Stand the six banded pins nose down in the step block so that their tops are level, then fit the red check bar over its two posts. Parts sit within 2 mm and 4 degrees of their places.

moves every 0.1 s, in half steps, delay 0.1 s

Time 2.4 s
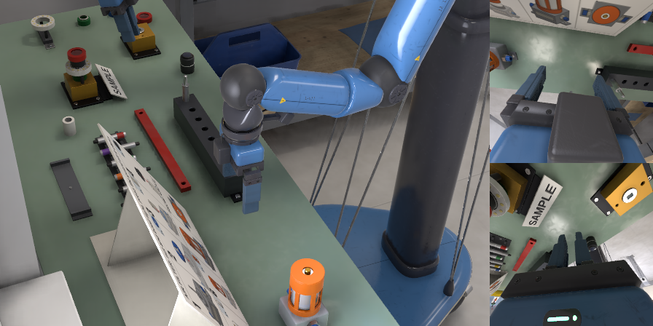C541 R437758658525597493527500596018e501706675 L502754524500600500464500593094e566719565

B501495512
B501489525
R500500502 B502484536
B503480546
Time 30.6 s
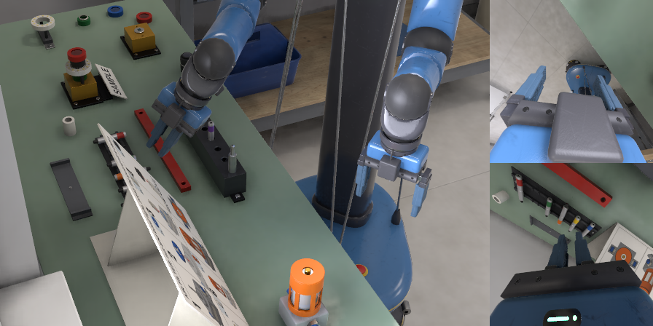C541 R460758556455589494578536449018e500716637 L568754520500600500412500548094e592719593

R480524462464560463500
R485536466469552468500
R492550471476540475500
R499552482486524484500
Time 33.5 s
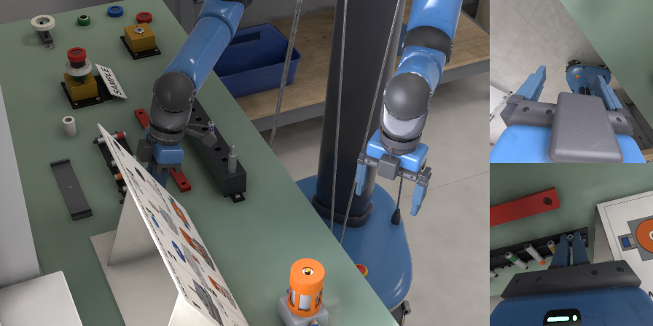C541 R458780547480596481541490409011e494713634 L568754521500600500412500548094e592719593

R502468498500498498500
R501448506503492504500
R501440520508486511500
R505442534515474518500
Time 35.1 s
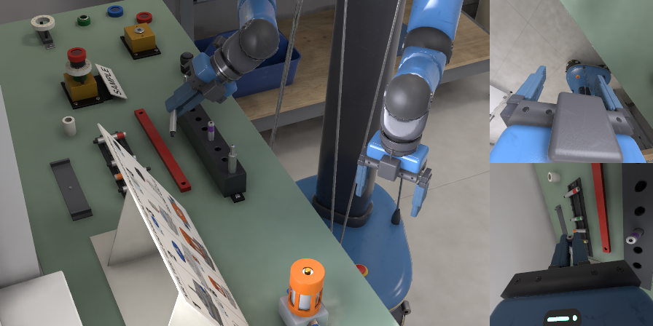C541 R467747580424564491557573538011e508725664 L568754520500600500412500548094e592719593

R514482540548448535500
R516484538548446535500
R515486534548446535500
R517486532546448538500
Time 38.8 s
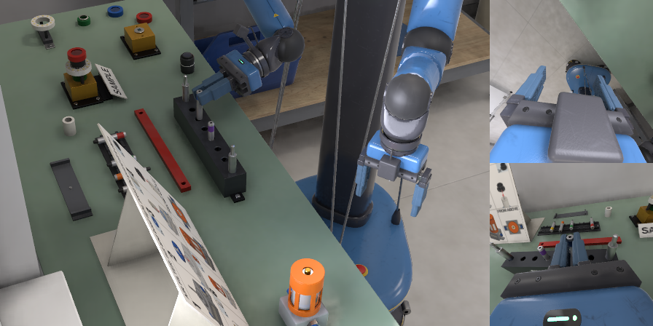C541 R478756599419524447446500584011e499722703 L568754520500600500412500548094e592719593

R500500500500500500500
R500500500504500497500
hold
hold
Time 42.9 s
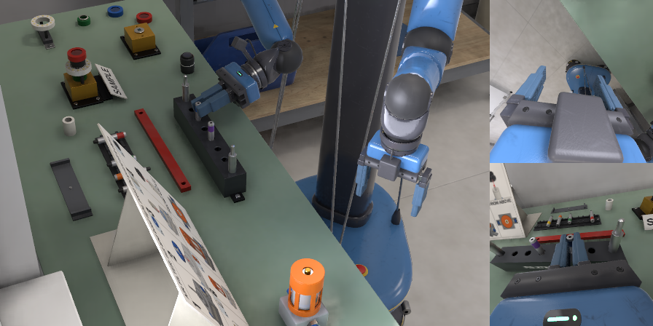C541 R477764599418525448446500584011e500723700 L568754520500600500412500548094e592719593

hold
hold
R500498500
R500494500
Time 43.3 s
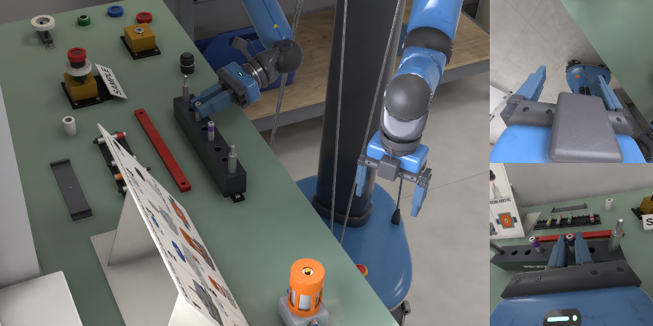C541 R477764599418526448446499584018e500723700 L568754520500600500412500548094e592719593

R500482500
R500468500
R495454497502502498500
R491446493505504493500
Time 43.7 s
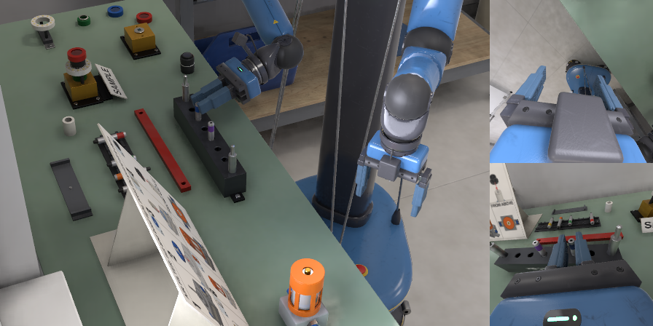C541 R477760599419526448446500584018e500723701 L568754520500600500412500548094e592719593

R481452483514512484500
R469466470522518472500
R455484454530522457500
R445502443537524446500
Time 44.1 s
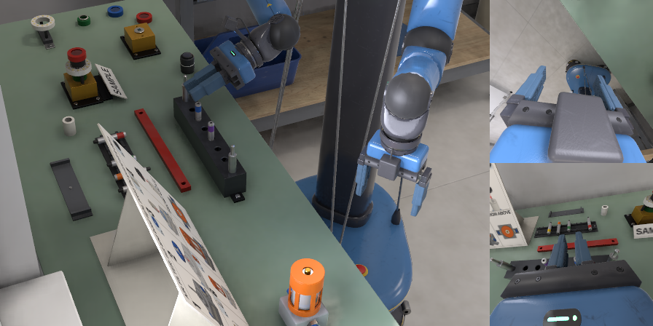C541 R472750594420546461455497589018e506725692 L568754520500600500412500548094e592719593

R444516433539518436500
R447524427538510428500
R451528430533504424500
R456532438529502423500
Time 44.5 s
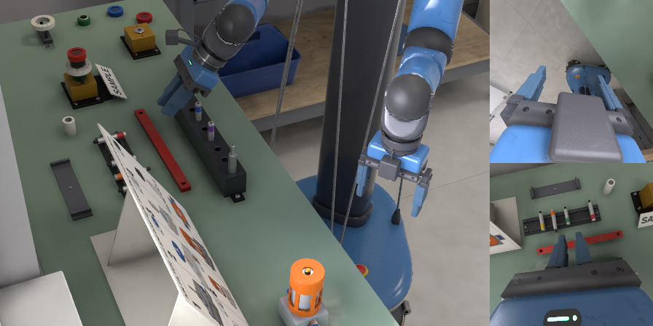C541 R461753581445583486463491592018e506725665 L568754520500600500412500548094e592719593

R460532447522500430500
R461526455518500441500
R464528461513500450500
R469536468508500460500
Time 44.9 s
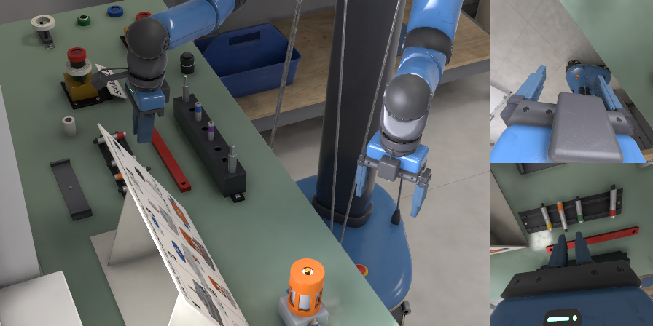C541 R450761567499600505459495591018e484711633 L568754520500600500412500548094e592719593

R474546475506500471500
R484548484503500481500
R493542493
R498528500500500500500
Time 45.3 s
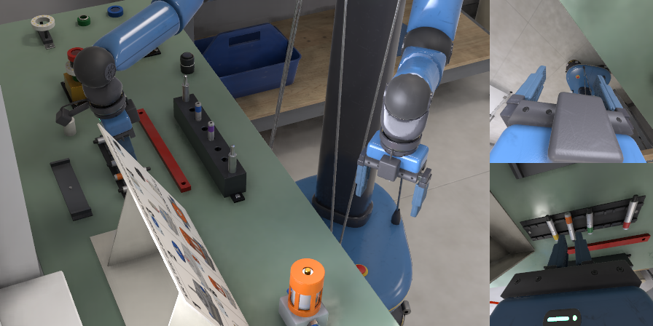C541 R445769563519598509459500591018e475701625 L568754520500600500412500548094e592719593

hold
hold
R500500500
hold
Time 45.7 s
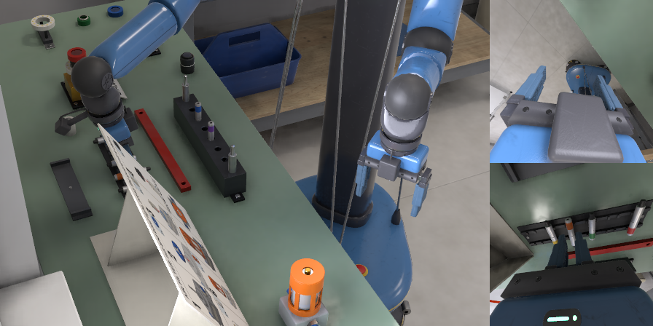C541 R445773563519598509459500591018e475700624 L568754520500600500412500548094e592719593

hold
R493510497
R489522496
R487526494
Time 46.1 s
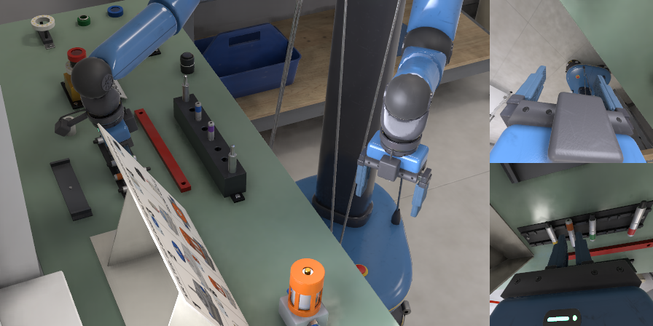C541 R444774562519598509459500591018e474700624 L568754520500600500412500548094e592719593

R487526496
R492520497
R496512499
R498506498
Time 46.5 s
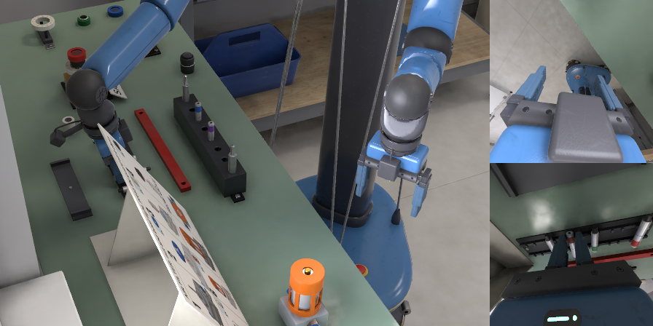C541 R442779562519598509459499591018e470693619 L568754520500600500412500548094e592719593

R500506500500500500482
hold
hold
hold
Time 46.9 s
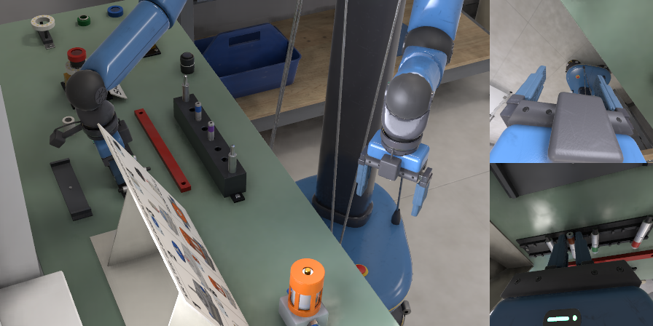C541 R441779561519598509459500591018e470692618 L568754520500600500412500548094e592719593

hold
hold
hold
hold
R500488500
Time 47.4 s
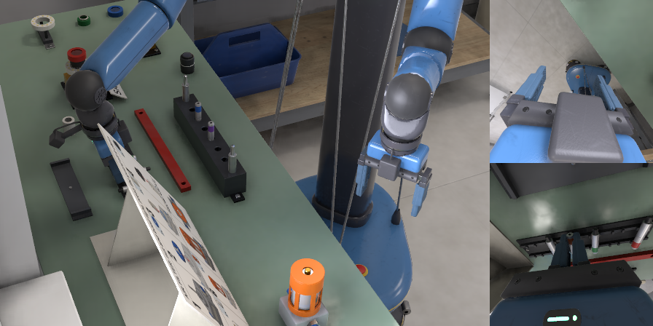C541 R441779561519598509458500591011e470692618 L568754520500600500412500548094e592719593

R502470502
R505454507499500506500
R508448513497500510500
R513448522498500516500
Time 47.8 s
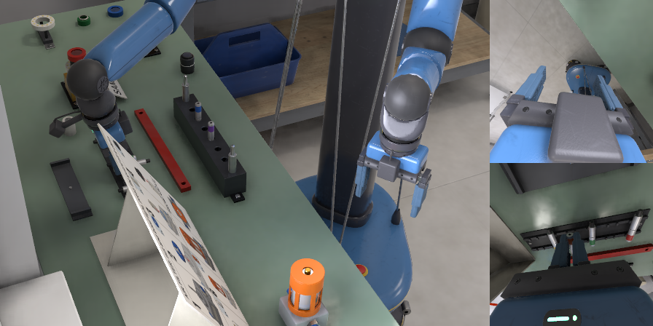C541 R442772562516598508459499591011e473698623 L568754520500600500412500548094e592719593

R521454531498500525500
R526460539496500531500
R530464542494500539500
R531462548491500552500
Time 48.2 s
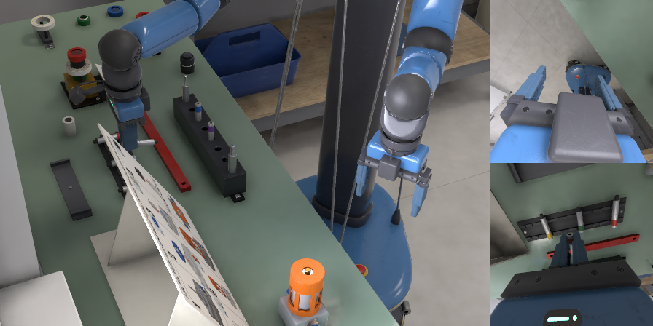C541 R446763569496600505459494591011e484711634 L568754520500600500412500548094e592719593

R534458556489500560500
R539450571484500567500
R543446585476500572500
R548450592471496575500
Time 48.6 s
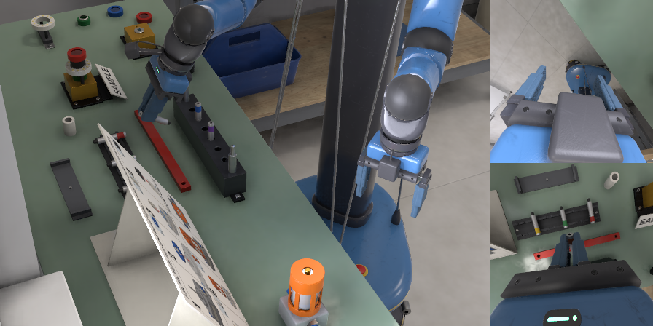C541 R454753582451587494464486592011e501723656 L568754520500600500412500548094e592719593

R552458591466490572500
R552466579461480564500
R552474563460472556500
R547494546466470543500
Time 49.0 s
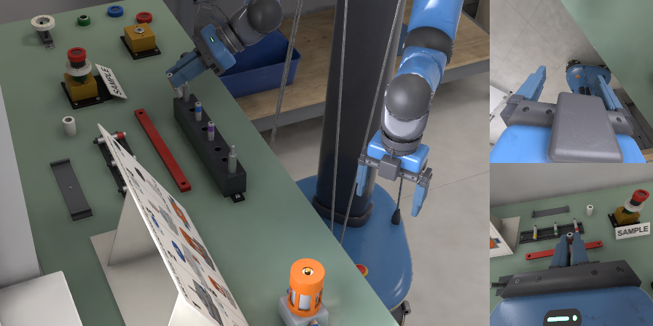C541 R466744601418548469461492592011e507725694 L568754520500600500412500548094e592719593

R541516532472474530500
R529534520481482519500
R518546512487488510500
R507546505
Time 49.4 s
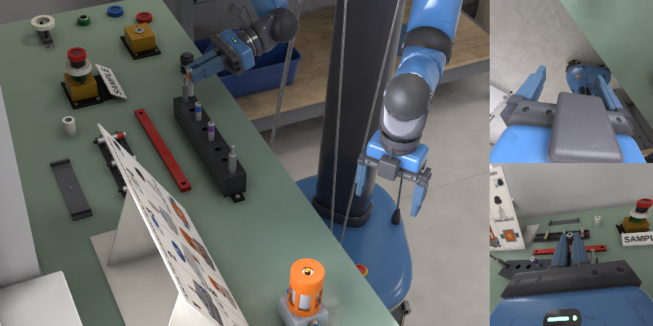C541 R474750607418522448446500584011e496719711 L568754520500600500412500548094e592719593

R502538502
R500522500
hold
hold
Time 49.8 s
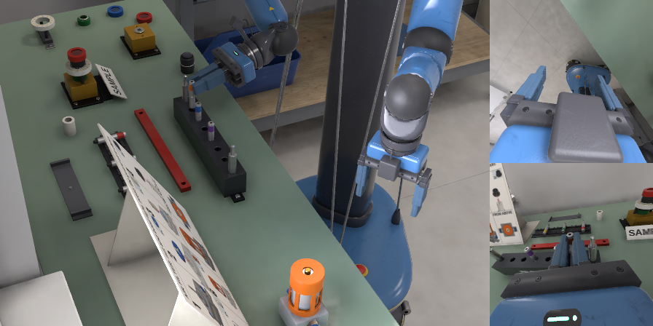C541 R474756607418521447446500584011e496719710 L568754520500600500412500548094e592719593

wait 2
R500502502
R500506502
R500508500
R500510498
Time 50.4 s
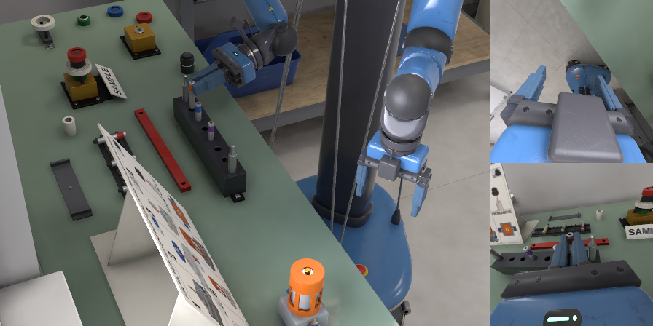C541 R474756608418522447446500584011e496719710 L568754520500600500412500548094e592719593

R500510500
R500510502
R500512500
R500512500502500498500
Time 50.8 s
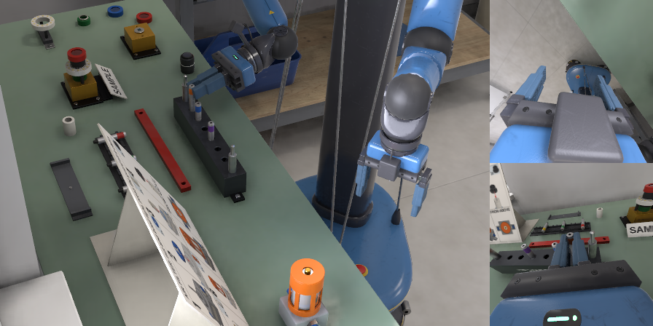C541 R474759607418521447446500584011e496720709 L568754520500600500412500548094e592719593

R500512500
R500510500500500500500
R500510502
R500510502
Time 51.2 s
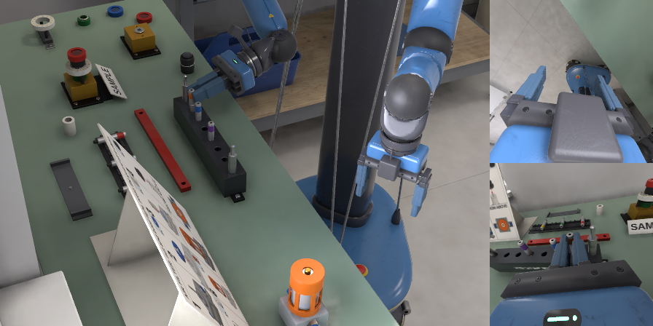C541 R474761607418522447446500584011e497720708 L568754520500600500412500548094e592719593

R500510502
R500508500
R500506500
R500506500
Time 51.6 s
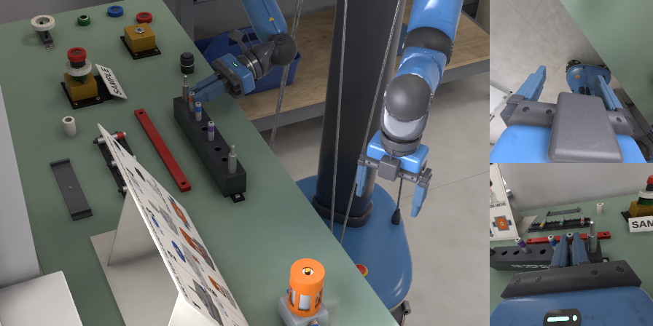C541 R474764607418522447446500584011e497720708 L568754520500600500412500548094e592719593

R500506500
R500510500
R500512500
R498500498500500498500
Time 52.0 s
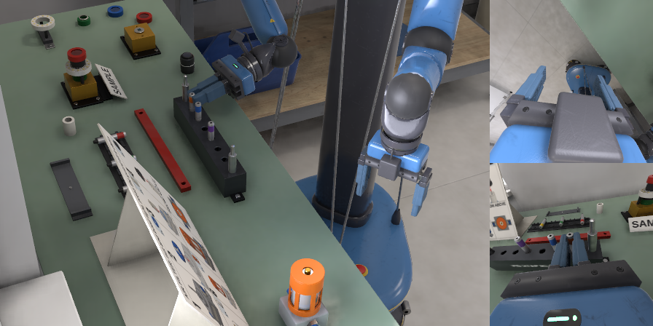C541 R474764607418521447446500584011e497720707 L568754520500600500412500548094e592719593

R498500500502500498500
hold
hold
hold
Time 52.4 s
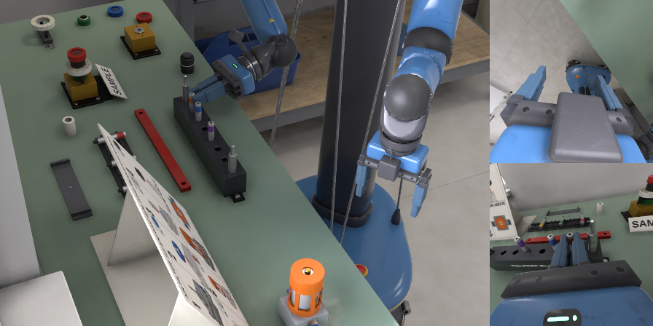C541 R474764607418522447446500584011e497720707 L568754520500600500412500548094e592719593

hold
R500502500500500498514
R500502500500500498507
hold
hold
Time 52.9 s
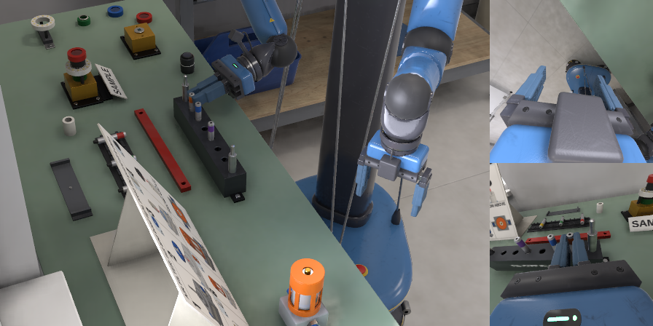C541 R474764607418522447446500584011e497720707 L568754520500600500412500548094e592719593

hold
hold
hold
R500496500
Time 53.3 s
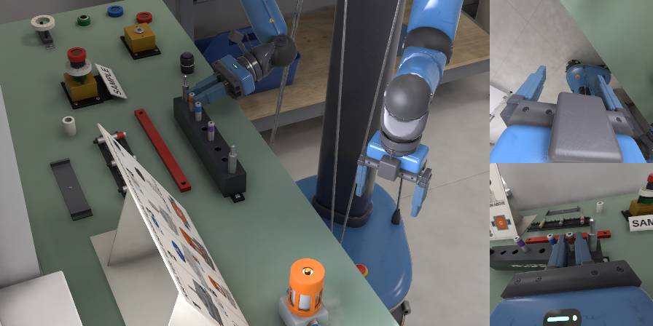C541 R474764607418522447446500584018e497720707 L568754520500600500412500548094e592719593

R500492500
R500480500
R500464500
R499452496498502498500
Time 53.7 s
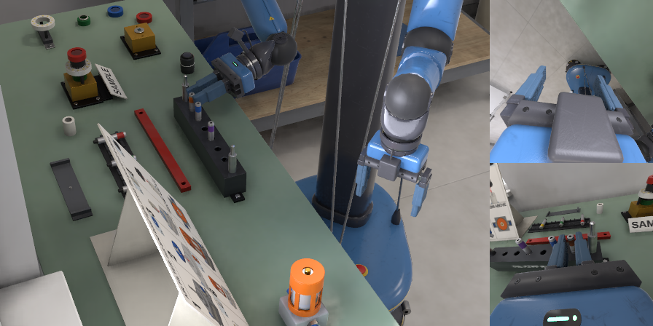C541 R474762607418522447446500584018e497720708 L568754520500600500412500548094e592719593

R498446488491506495500
R490448475478516485500
R481456466466526477500
R471470468457536468500
